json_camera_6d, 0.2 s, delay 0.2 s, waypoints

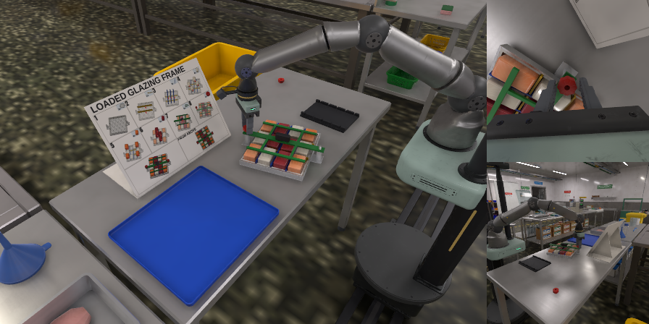R 14 -122 1187, 1 76 65, -32 -62 72, 37. Base. Camera 749, -1 -76 -65
{"arm": {"position": [0.014, -0.122, 1.187], "rotation": [-0.946, 0.217, -0.241, -0.324, -0.615, 0.719], "gripper": 0.037}, "base": [0.000, 0.000, 0.000]}

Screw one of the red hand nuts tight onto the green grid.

{"arm": {"position": [0.013, -0.121, 1.186], "rotation": [-0.398, 0.599, -0.694, -0.917, -0.254, 0.307], "gripper": 0.037}, "base": [0.000, 0.001, 0.000]}
